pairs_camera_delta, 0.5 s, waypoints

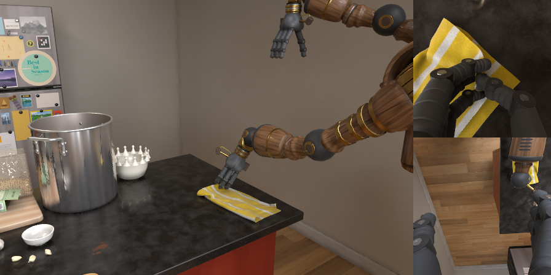R 323 -324 1289, 0 96 28, -83 16 -54, 126, tips 0 -75 145, 23 74 147, 0 74 147, -23 74 147. L 62 191 1371, -49 83 25, 16 -20 97, 0, tips 0 1 140, 23 2 142, 0 -14 148, -23 1 142. Camera 1514, 0 -96 -28

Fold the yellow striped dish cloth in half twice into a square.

R: position x=+0 y=+0 z=-1 | L: position x=+6 y=-2 z=+6 rotation rx=+0.2 ry=-0.2 rz=+0.1 thumb thumb_x=+0 thumb_y=-9 thumb_z=-5 index index_x=+0 index_y=+0 index_z=+0 middle middle_x=+0 middle_y=+17 middle_z=-7 ring ring_x=+0 ring_y=-1 ring_z=+1
